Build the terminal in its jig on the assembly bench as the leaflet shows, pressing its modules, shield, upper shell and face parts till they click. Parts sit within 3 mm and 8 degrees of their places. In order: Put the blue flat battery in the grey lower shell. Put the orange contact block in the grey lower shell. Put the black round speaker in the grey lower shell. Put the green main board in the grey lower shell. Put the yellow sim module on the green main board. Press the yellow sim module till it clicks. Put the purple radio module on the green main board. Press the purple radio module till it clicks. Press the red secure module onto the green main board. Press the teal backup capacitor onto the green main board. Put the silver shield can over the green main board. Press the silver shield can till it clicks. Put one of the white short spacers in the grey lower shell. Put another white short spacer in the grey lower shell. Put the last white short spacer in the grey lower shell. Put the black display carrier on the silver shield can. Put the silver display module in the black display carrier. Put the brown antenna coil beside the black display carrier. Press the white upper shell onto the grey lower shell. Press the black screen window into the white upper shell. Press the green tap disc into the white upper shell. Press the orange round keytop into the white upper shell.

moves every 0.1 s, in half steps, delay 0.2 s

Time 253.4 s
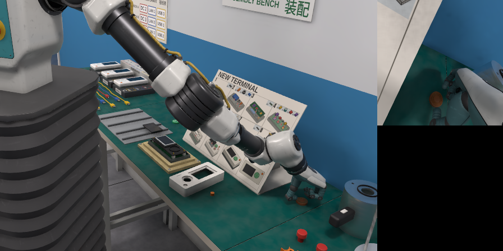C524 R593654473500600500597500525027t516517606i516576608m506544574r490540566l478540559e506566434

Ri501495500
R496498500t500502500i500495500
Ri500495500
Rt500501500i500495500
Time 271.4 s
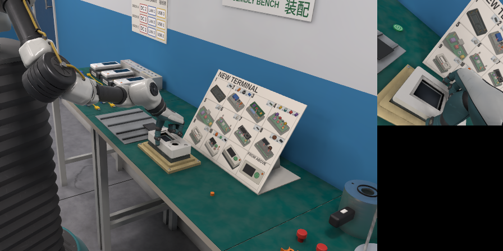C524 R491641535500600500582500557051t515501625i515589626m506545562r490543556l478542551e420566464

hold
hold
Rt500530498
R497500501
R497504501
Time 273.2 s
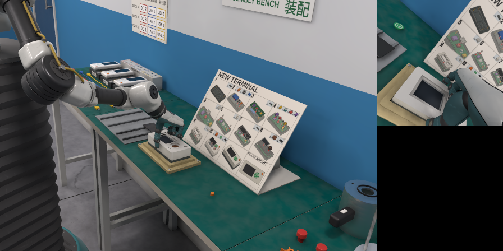C524 R491642535500600500582500557053t515499624i515590625m506545562r490543556l478542551e418568465

R487448534i500504500m500499504l500499502
R476462562t501505500i501499500m500499511r500497510l501498508
R467484591t501505501i501494501
R459504609t500504500i500496500
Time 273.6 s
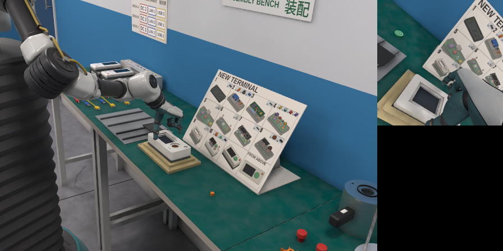C524 R489634539500600500582500557057t514497624i515594625m506544566r490542558l478541553e422563463

R457514619t500504499i500496497
R457516619t501504497i500498495
R458518615t500504495i500496492
R460520611t500504493i500496492
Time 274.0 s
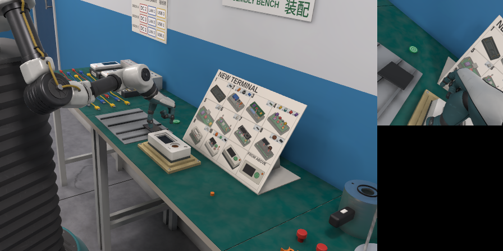C524 R481635561500600500582500557047t515503624i515588624m506544574r490540566l479539560e411583482

R465530592t500503494i500496493
R473540569t500505491i500497494
R485546537t500506498i500496499r500500499
R493540515t500502497i500499498r500501500
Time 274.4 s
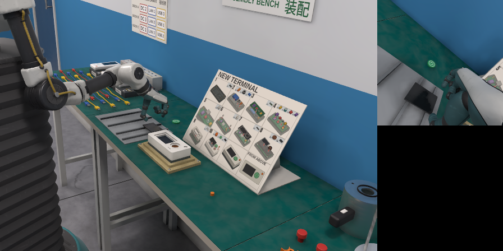C524 R473641582500600500582500557039t515509617i515582614m506544574r490540566l479539560e398594509

R497524501t500503499i500497499
Rt500506498i501494498m500500497r500500498l500500498
Rt500500498i500502500m500500501r500499500l500499500
Rm500500501r500500501
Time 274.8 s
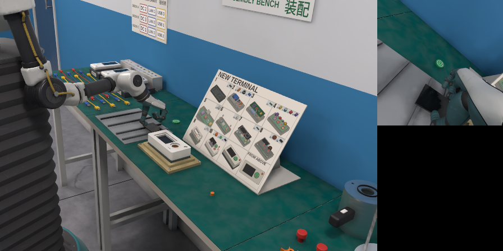C524 R472648585500600500582500557033t516514613i515579612m506544574r490541566l479539560e395595515

Rl500500501
R498504499
R497514497
R497522497500502500500
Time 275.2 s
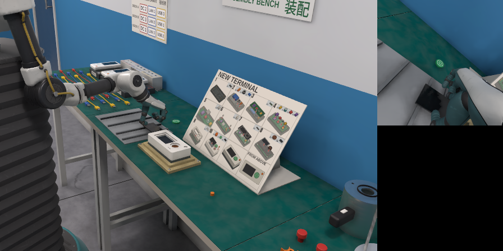C524 R472648585500600500582500557034t516513611i515581612m506544574r490540566l479539560e395595515

R496520498
R498516499
hold
R499502502t501504496i501495496
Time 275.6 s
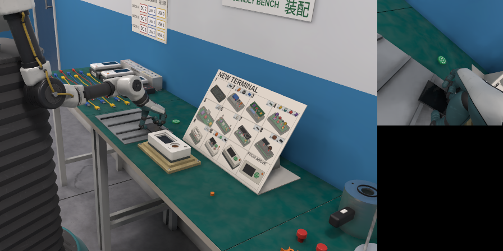C524 R472652584500600500583500556034t516513611i515581612m506544574r490541566l479539560e395595515

R499500502
Rt500504496
Rt499500500i499501500
Rt499502501i500498501m500500499r500500498l500500499
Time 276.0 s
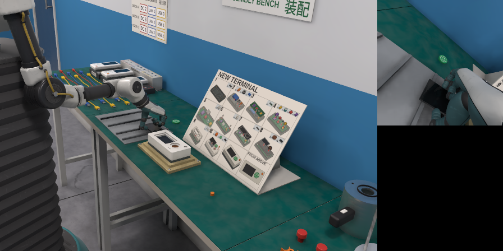C524 R472654584500600500583500556030t517516608i516578609m506544574r490541566l479539560e395595515

Rt500504501i501494500m500500497r500500497l501500497
Rt500505500i501493499
R498496499m500500497r500500497l501501497
R498492499t500505499m500500497r500500497l501500497
